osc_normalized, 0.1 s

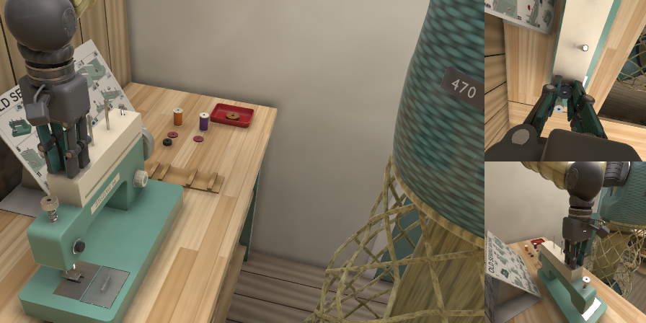R 599 -358 269, 0 0 -100, -74 68 0, 22. Base. Camera 634 264 694, -41 -70 -58, -89 45 9

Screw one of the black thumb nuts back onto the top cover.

[0.002, -0.001, -0.001, 0.000, 0.000, -0.300, 0.78, 0.000, 0.000, 0.000]
